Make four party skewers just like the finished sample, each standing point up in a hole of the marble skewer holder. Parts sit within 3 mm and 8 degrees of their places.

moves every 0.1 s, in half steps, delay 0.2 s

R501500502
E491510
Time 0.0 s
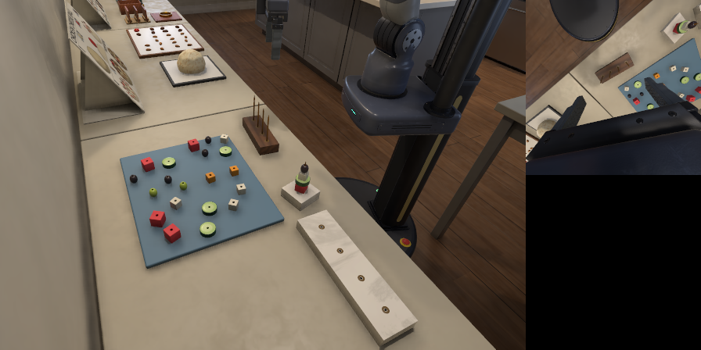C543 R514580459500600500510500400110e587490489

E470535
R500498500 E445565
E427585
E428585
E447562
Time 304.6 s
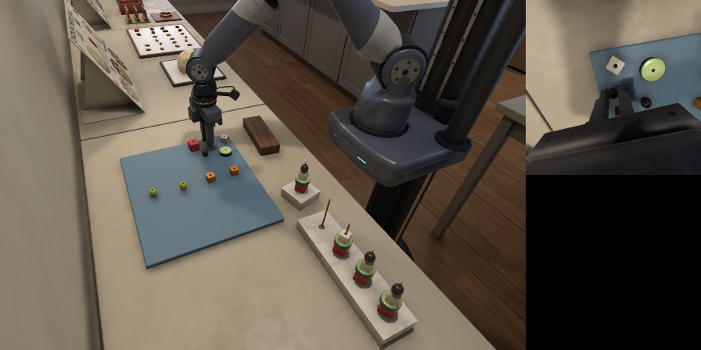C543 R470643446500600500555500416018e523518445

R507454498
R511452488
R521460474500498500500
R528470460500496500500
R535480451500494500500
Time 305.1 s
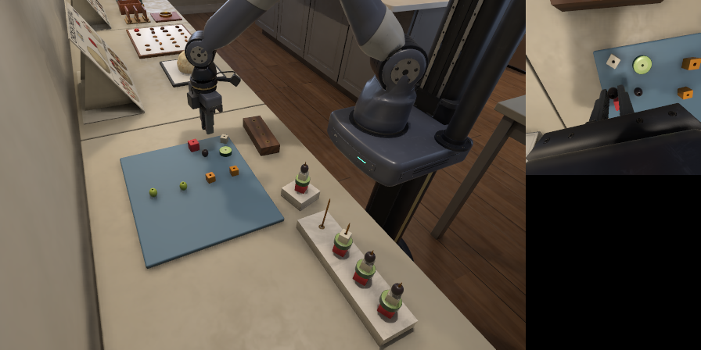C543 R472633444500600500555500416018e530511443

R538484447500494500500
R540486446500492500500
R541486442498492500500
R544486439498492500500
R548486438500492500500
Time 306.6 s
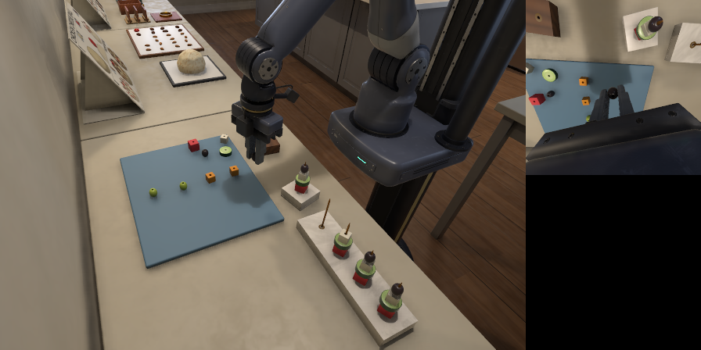C543 R508620392500600500572500431018e557497421

R547488435498492500500
R547488435499492498500
R547486435499492498500
R547484435500492500500
R546484439500492500500
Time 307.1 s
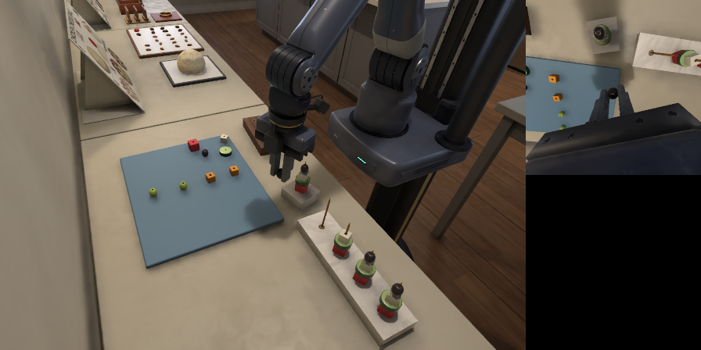C543 R523616372500600500578500437018e564497415

R546484445498494500500
R551488453498496500500
R555492460
R555496468
R554498474
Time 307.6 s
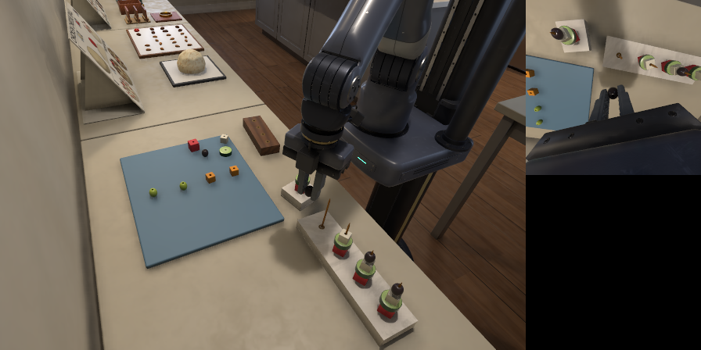C543 R535612358500600500581500441018e570497410

R549498477
R544500478
R538506480
R530514485
R516520494
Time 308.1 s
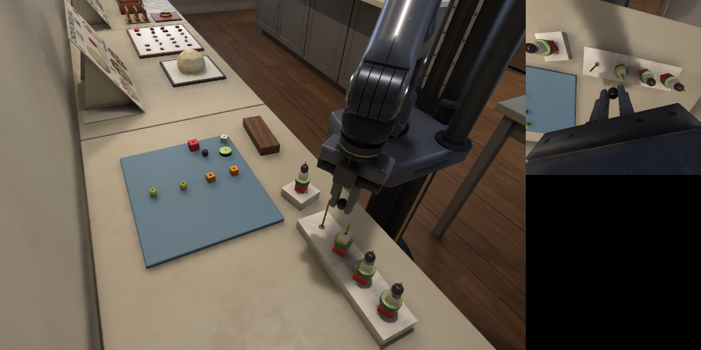C543 R549613350500600500581500441018e575497407

R504522499
R500514502
R500506502
R500502502
hold
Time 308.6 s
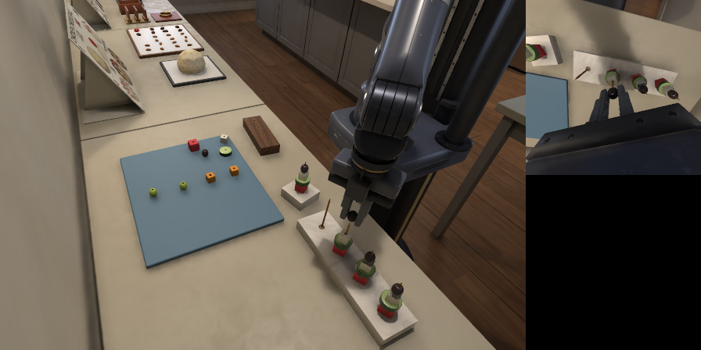C543 R551617349500600500581500441018e575498403

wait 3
R499500504
hold
R499498504
hold
hold
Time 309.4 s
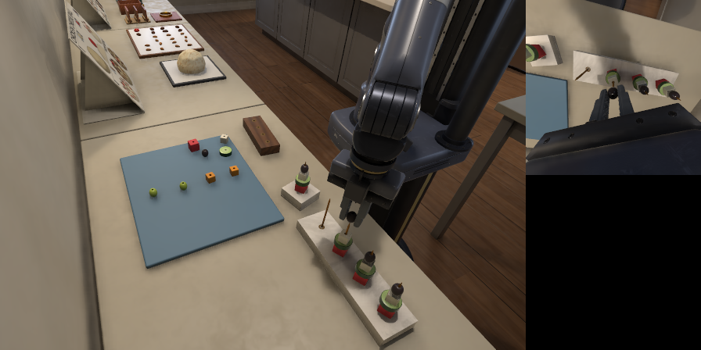C543 R551617349500600499581500441018e574498403

hold
R500500502
R500502500
R500502500
R500502502
R501502502
R501502504
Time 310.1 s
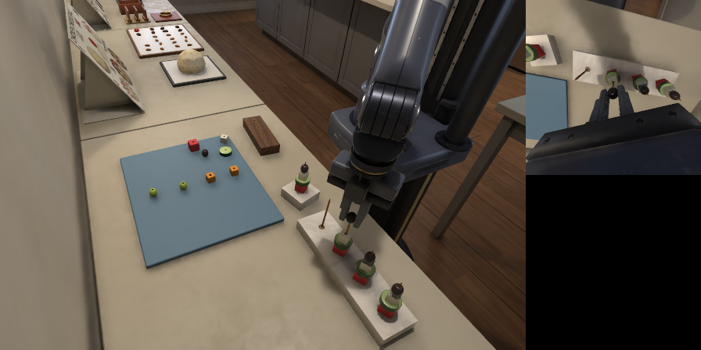C543 R551618349500600499581500441018e574499403

R501504504
R500504502
R500504502
R498506501
R500506502
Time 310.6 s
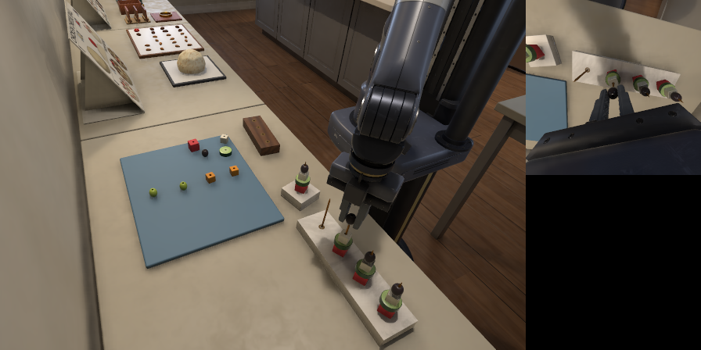C543 R551620349500600499581500441018e574499402

R500508502
R501508502
R501510502
R500510502
R500510502
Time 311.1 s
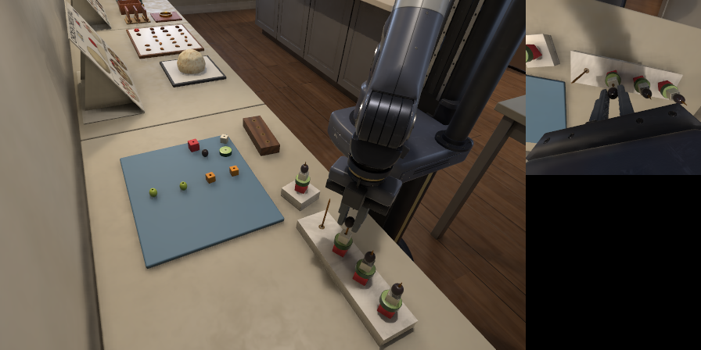C543 R551622349500600499581500441018e573500401

R500510502
R501510502
R500510502
R500506502
R500502502
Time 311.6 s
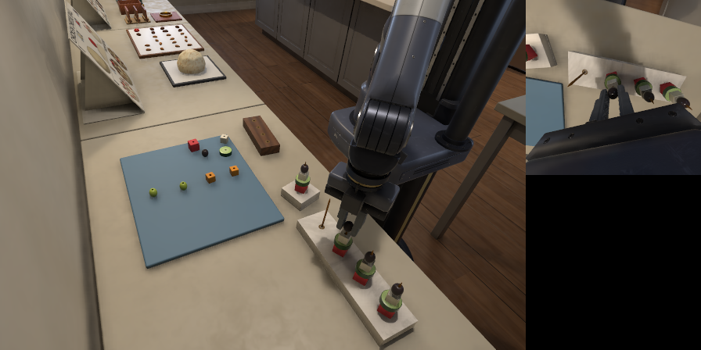C543 R551625349500600499581500441018e572501399

hold
R501502504
hold
R500502502
hold
R500502500
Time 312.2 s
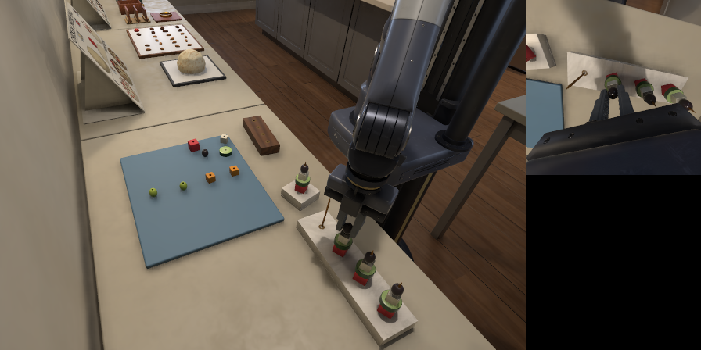C543 R551626349500600499581500441018e572502398

R500502502
R500502502
R500502502
R500502502
R500502502
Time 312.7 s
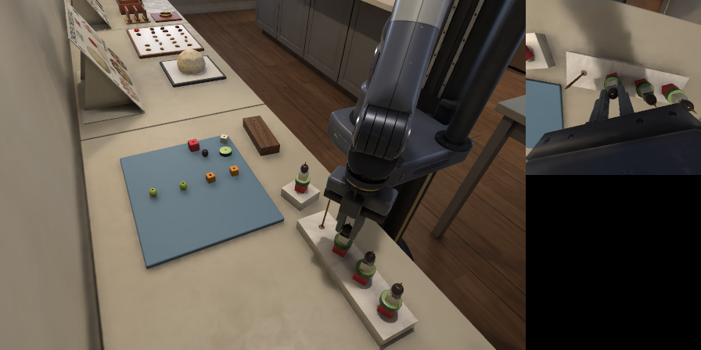C543 R551627349500600499581500441018e572502397

R501502502
R500498502
hold
hold
R501500502
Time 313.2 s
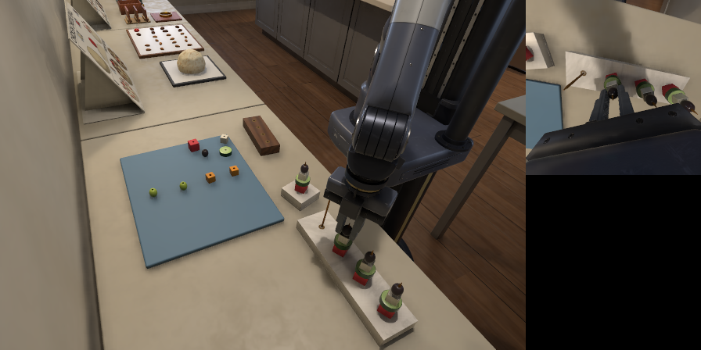C543 R551627348500600499581500441018e572502397

hold
hold
hold
R500498502500500500513
hold
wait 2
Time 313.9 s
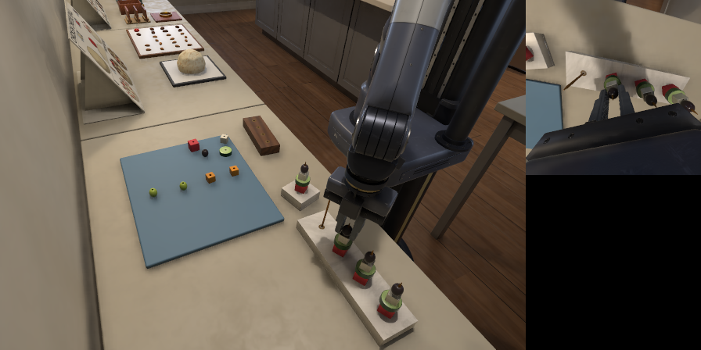C543 R551627348500600500581500441029e572502397

R500496502
R500480502
R500462502
R499456504
R501460502
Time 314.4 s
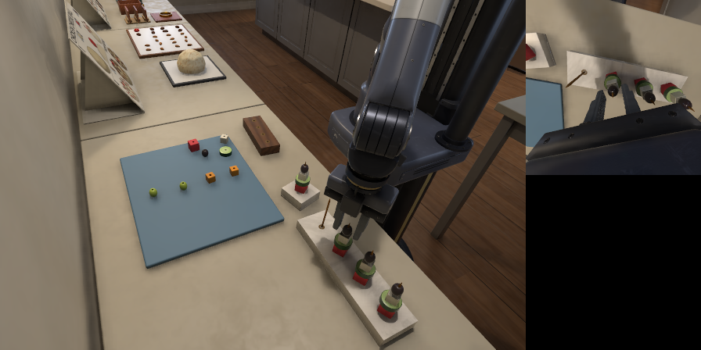C543 R551623348500600499581500441031e573501400

R500472502
R500488502
hold
hold
hold
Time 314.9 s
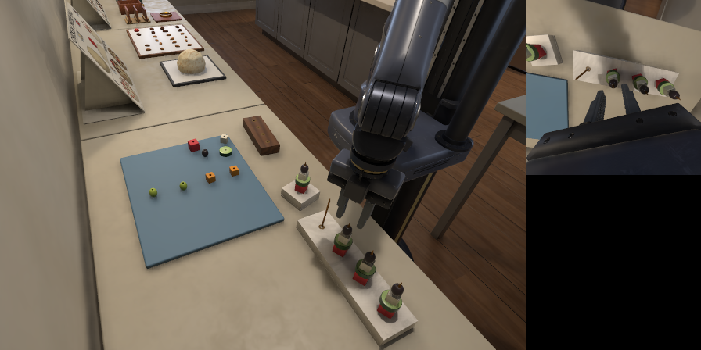C543 R551617349500600500581500441031e574498403

R489496510500502500500
R475494519500504500500
R463492524500506500500
R458492527500506500504
R454492530500506500500
R450492535500506500500
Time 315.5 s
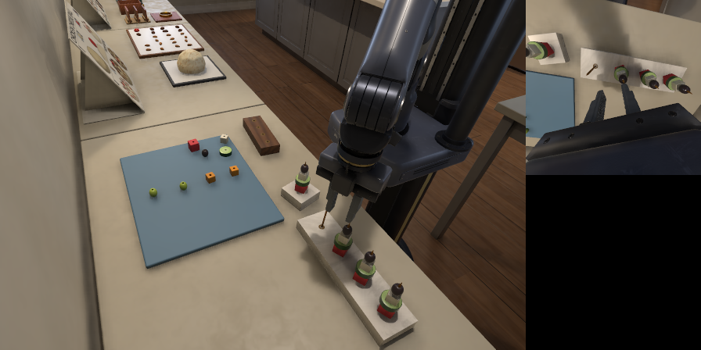C543 R544616353500600500579500438033e572498406

R445490540500508500500
R440490543500510500500
R439496549500510500500
R439504555500508502500
R439508563500510502500
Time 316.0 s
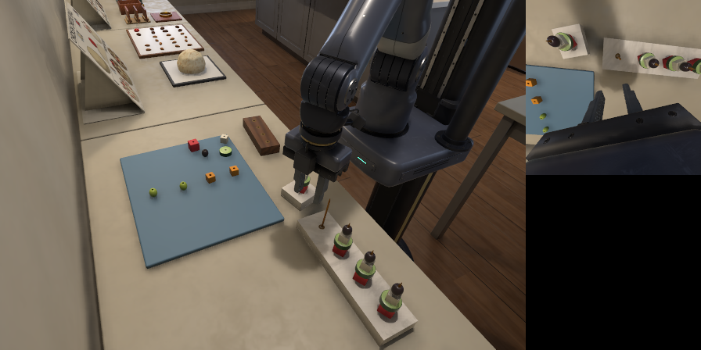C543 R528614364501600499573499432035e566497412

R438510569502510500500
R437512571502510500500
R438512569500512500504
R437512571500512500500
R437512573500512502500
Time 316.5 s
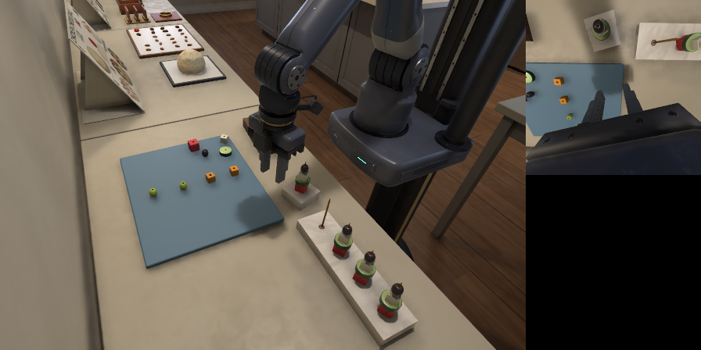C543 R511617382501600499566499425039e558498418

R437510573501512502500
R435510573502512500500
R435510573500510500500
R437510573500510500503
R437510571501512502500
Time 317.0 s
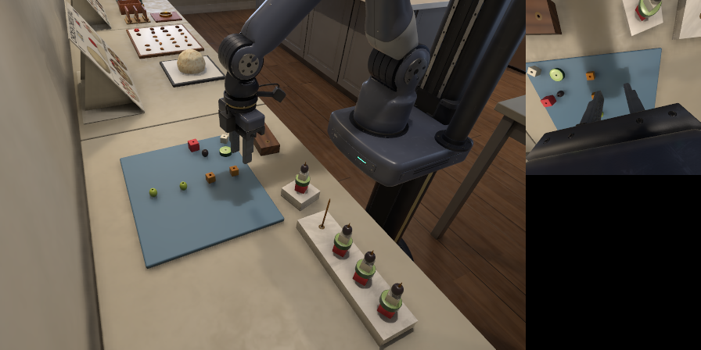C543 R492621404501600499557499418039e547501425

R438510569501512502497
R440512568
R441512564500502500500
R442510562
R444510560
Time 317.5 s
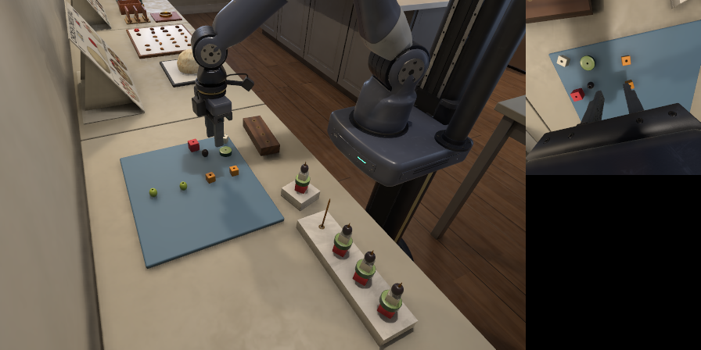C543 R477624420500600499551499414038e536507433

R451512558
R454514555
R462524544
R472536532
R483544519
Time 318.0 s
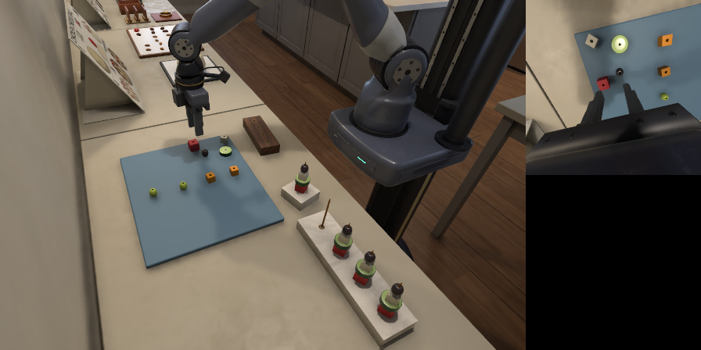C543 R463628435500600499551499414038e527515440

R494546507
R500540502
R500532500
R500518500
R502506500
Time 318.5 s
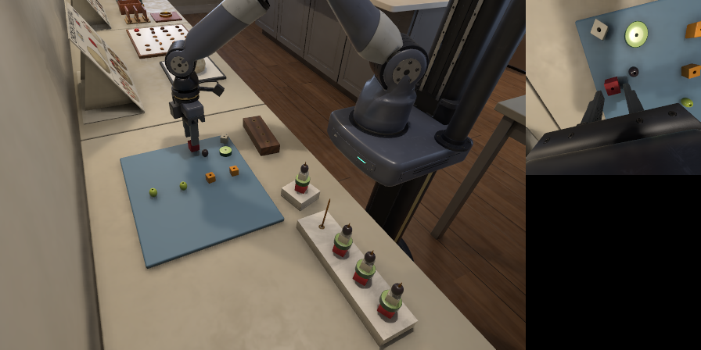C543 R460640438500600499551499414038e520522441

hold
hold
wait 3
R502498499
hold
hold
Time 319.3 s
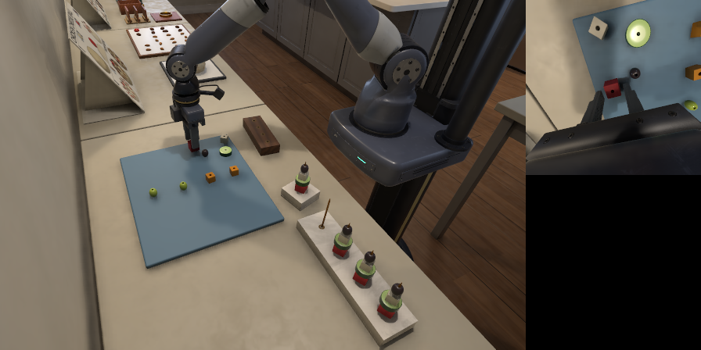C543 R461641438500600499551499414038e520522441

hold
R503510503
R503518503
R503514503
R502504500
R502500500
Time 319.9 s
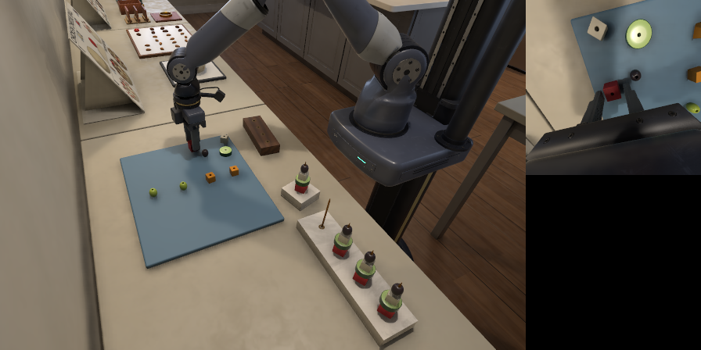C543 R461643438500600499551499414038e519524441

R502500500500500500496
hold
hold
R501498502500500500496
hold
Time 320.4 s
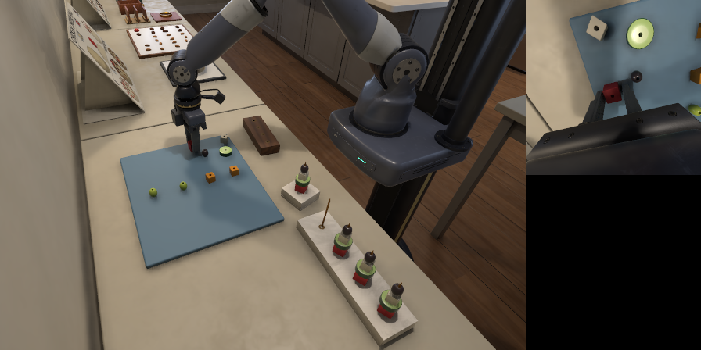C543 R461644438500600499551499414034e519524441

R502498500500500500496
hold
R500498500500500500496
hold
R502500500
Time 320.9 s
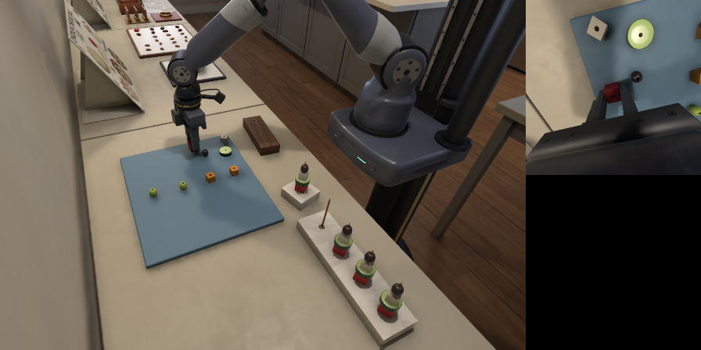C543 R461644438500600499551499414026e519524441

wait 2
R502486500
R502472500
R502460500
R505456497
R515456489
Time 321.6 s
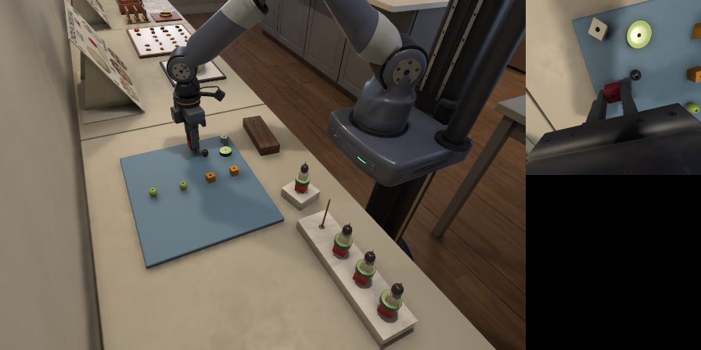C543 R461639438500600499551499414026e521521441

R528460480500498500500
R537470468500494500500
R543478457500492500500
R549480450500492500500
R552478449500490500500
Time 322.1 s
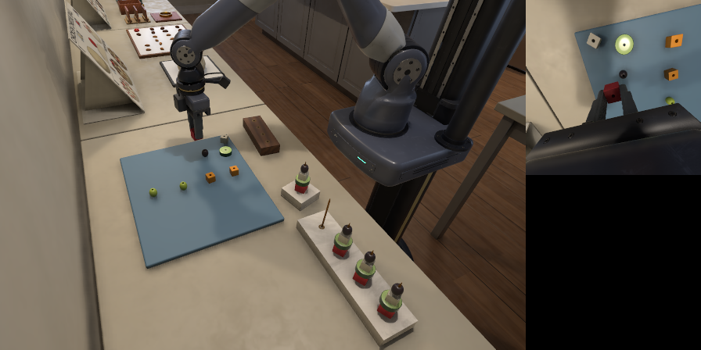C543 R467630432500600499554500416026e529512437

R556478448500490500500
R560478447500490500500
R563478445498490500500
R563480443498488500500
R563480443500488498500
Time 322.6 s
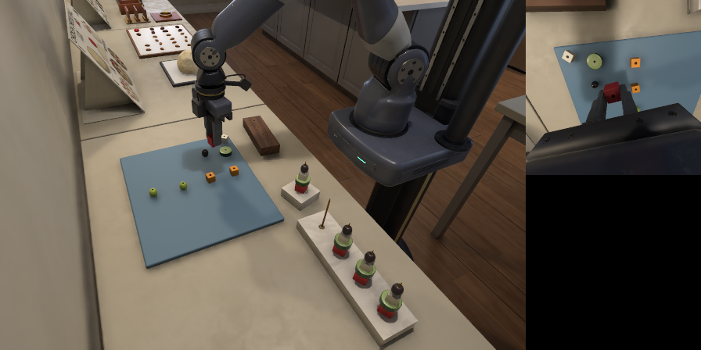C543 R482625418499600500561500421026e540504431

R563480443500488498500
R564480441498488500500
R562478441498490500500
R562476439500490500500
R564476439500488500500
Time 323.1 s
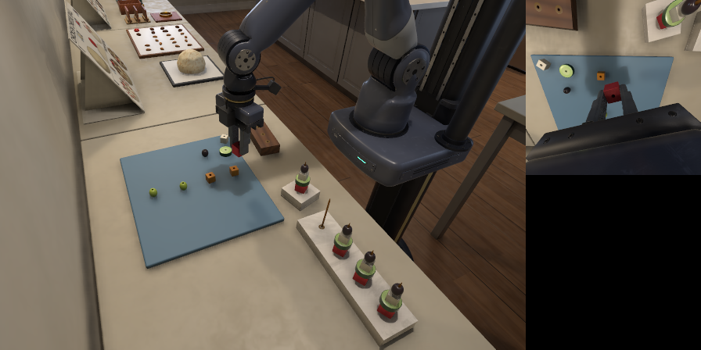C543 R501619400500600500570500429026e553498425

R564478441499488498500
R562478441499488498500
R559480444500490500500
R558482446500490500500
R559486453498492500500
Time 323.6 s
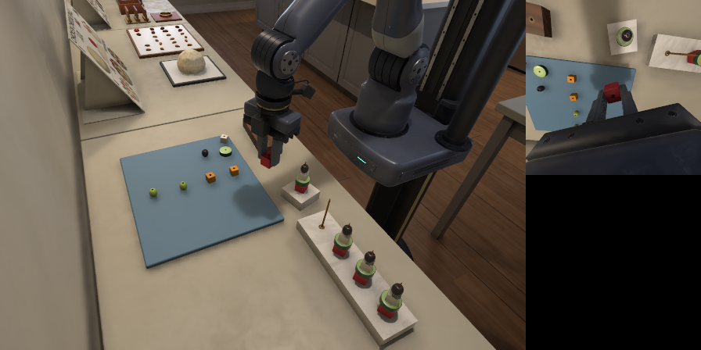C543 R518613383500600500578500437026e564494421

R560488457498494500500
R561490461
R561496468
R556500473
R549500475
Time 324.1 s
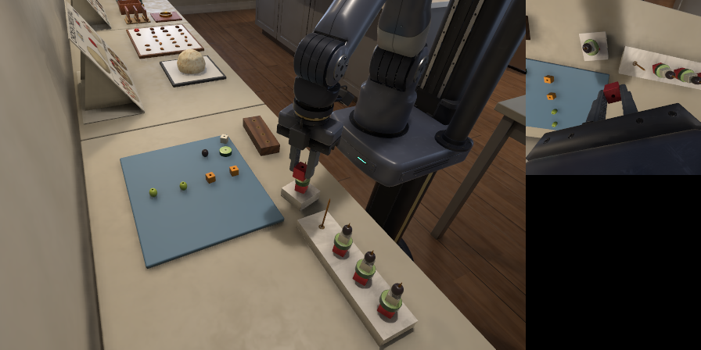C543 R533610372499600500580500441026e572493419

R542506479
R533514481
R519520490
R507522498
R502516500
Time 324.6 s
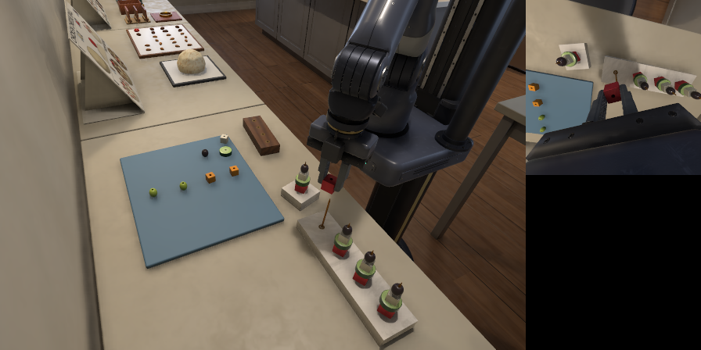C543 R544612365499600500580500441026e575493415

R500506502
R500502502
hold
hold
hold
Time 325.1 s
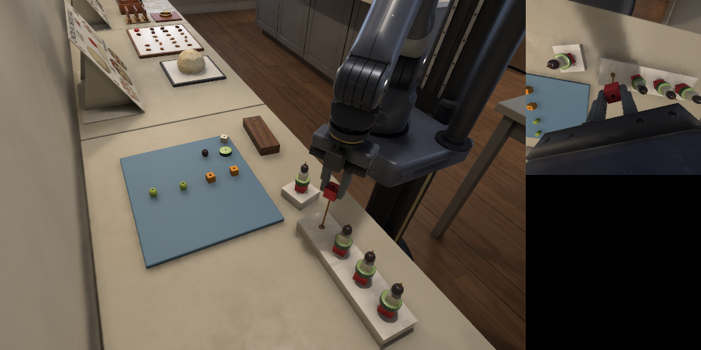C543 R545616365500600499580500441026e574494414

hold
hold
R499498504
hold
hold
R500500502
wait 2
R500500502
R498502501
R498504501
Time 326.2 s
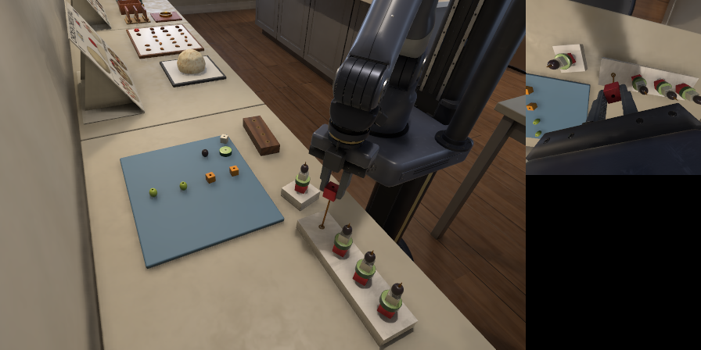C543 R544616365500600499580500441026e574494414

R500504502
R500504502
R500504502
R500504502
R501504502
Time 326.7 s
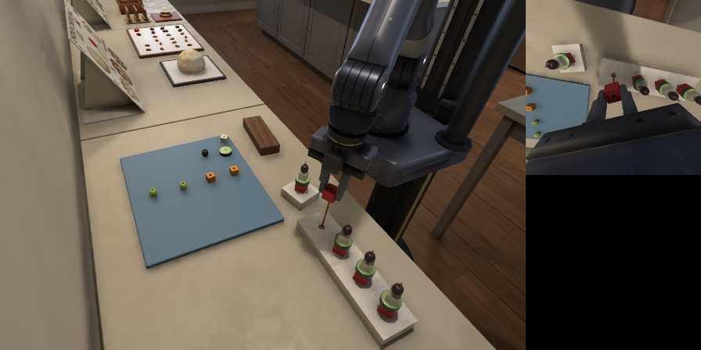C543 R544617365500600500580500441026e573495413

R500504500
R500504500
R500506502
R500508502
R498510501
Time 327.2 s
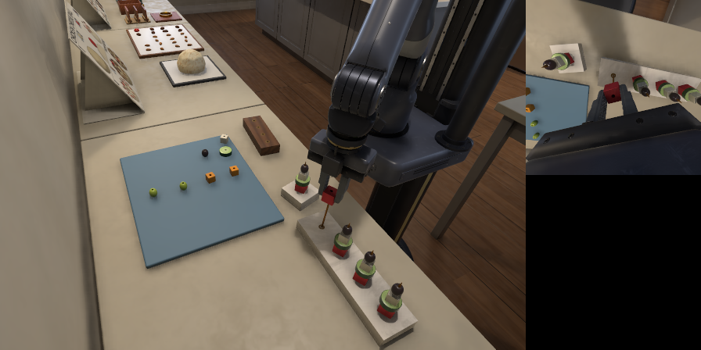C543 R544619365500600499580500441026e572495412

R498510501
R498510501
R498510500
R498510500
R500510502
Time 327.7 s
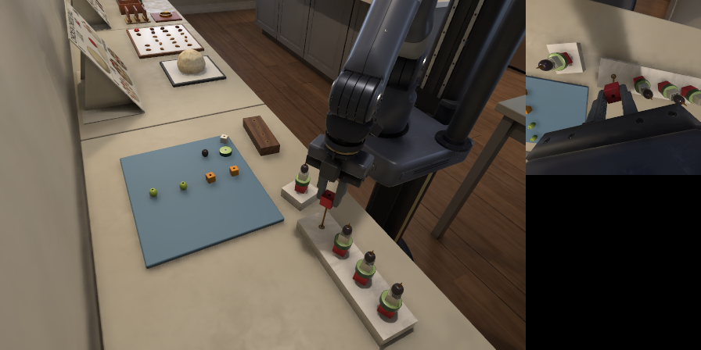C543 R544622365500600500580500441026e571496409

R500510502
R500510502
R500510502
R501510502
R501510502
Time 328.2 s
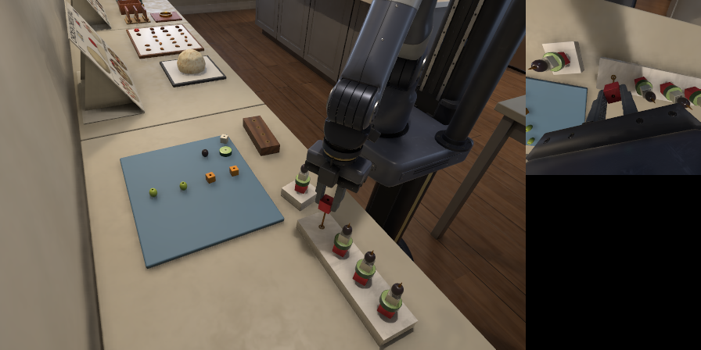C543 R543625365500600500580500441026e569498407

R501510502
R501510502
R501510502
R501510502
R500510502
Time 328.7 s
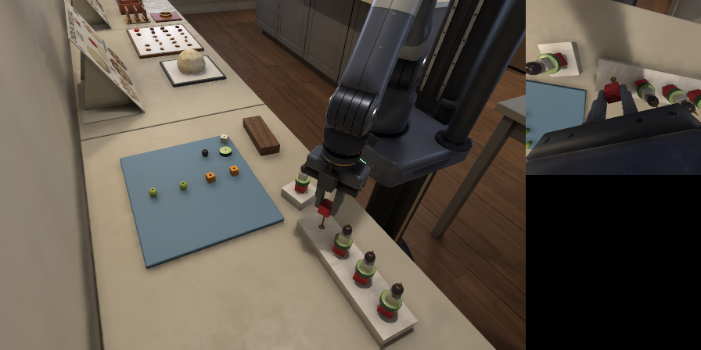C543 R544628365500600500580500441026e568499405

R500510502
R500510502
R501510502
R501510502
R500510502
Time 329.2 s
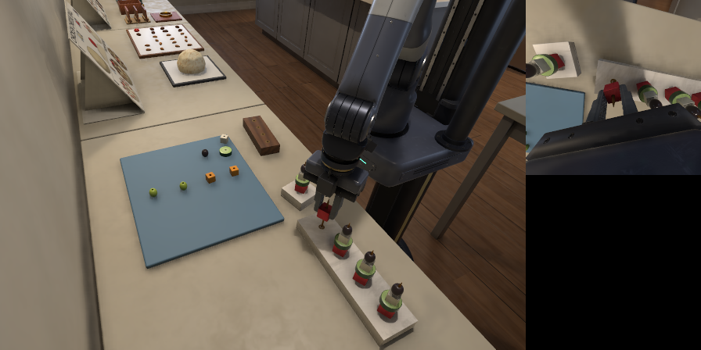C543 R544632365500600500580500441026e567501403

R500510502
R500510502
R500510502
R500510502
R500510502
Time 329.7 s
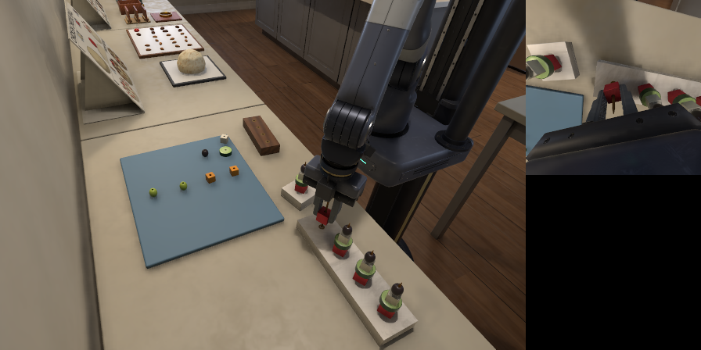C543 R544634365500600500580500441026e566502401

R500510502
R500510502
R500510502
R500508502
R501506502
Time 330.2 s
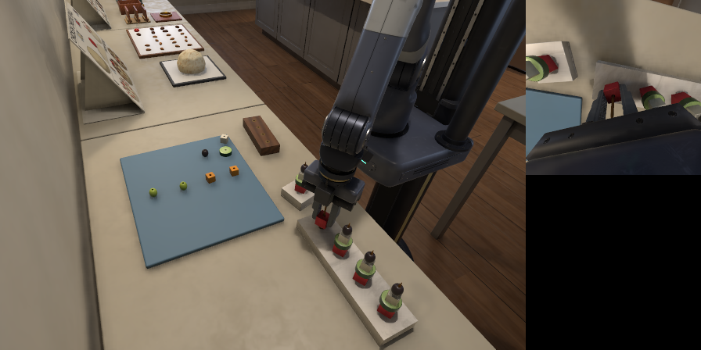C543 R544637365500600500580500441026e564504399

R501504502
R501502502
R501502502
R500502502
R500502502
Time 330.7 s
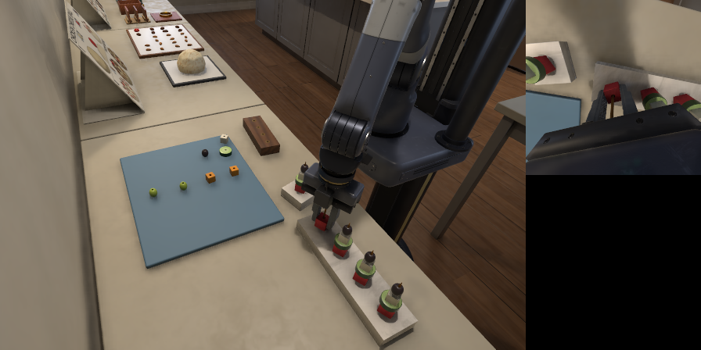C543 R544639365500600500580500441026e564505398

hold
R500502502
R500502502
R500502502
R500502502
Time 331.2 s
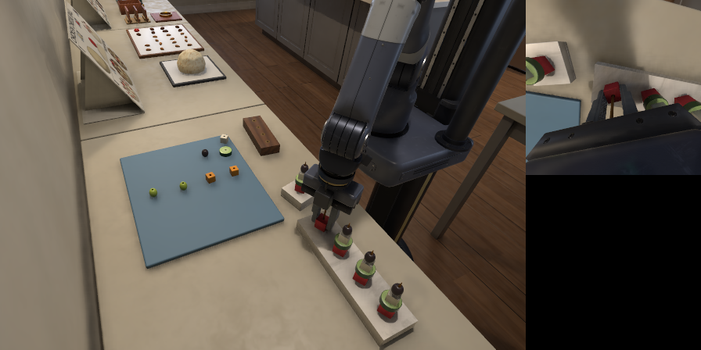C543 R544640365500600500580500441026e563505397

R500498502
hold
hold
hold
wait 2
R500500502500500500514
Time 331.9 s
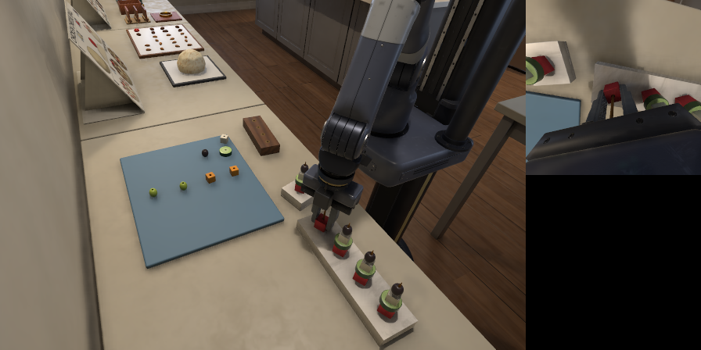C543 R544640365500600500580500441026e563505397

R500500502500500500512
hold
hold
R501498502
R502486500
R502470500
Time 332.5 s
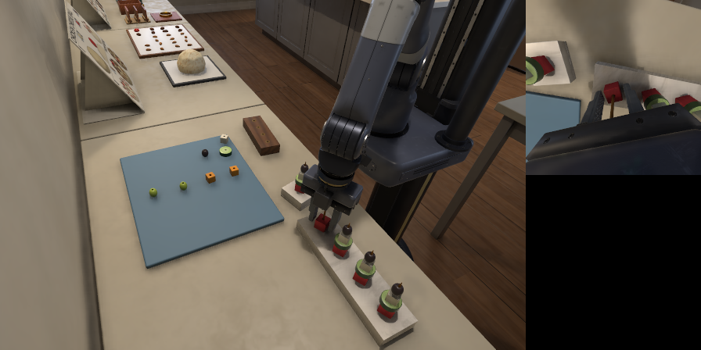C543 R544640365500600500580500441038e563505397

R501454502
R499444504
R499438504
R500438502
R501446502
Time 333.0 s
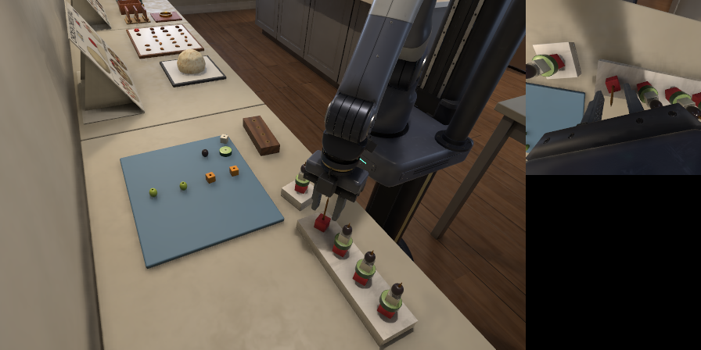C543 R544627365500600499580500441038e569499406

R501458502
R500474502
R500488502
R500496502
hold
